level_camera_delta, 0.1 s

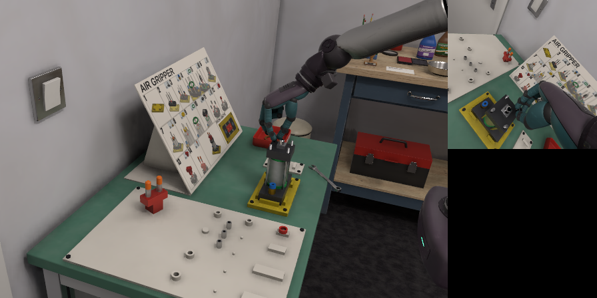R 155 437 946, 0 100 -1, -100 0 2, 1, tips 15 38 124, 24 54 125, 6 54 125, -10 40 60, -21 40 54. Base. Camera 588, 3 46 89, 100 -6 0

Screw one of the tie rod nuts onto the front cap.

R500499500501530501499t501509497i499495498m500495498r500500498l500500499
